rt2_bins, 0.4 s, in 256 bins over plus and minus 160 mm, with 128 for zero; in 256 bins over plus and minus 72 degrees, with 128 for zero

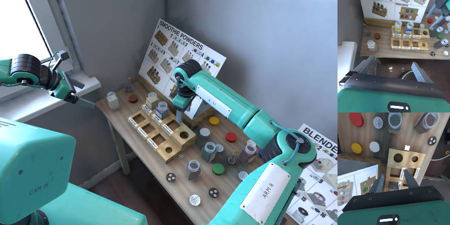R 620 -82 971, 0 0 -100, -99 17 0, 59. L 490 261 1067, 50 -37 -79, -60 -80 0, 110. Base. Camera 64 -219 1624, 62 22 -75, 36 -93 2

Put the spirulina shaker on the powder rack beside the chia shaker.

0 120 108 128 128 128 99 119 128 128 128 128 128 128 0 128 128 128
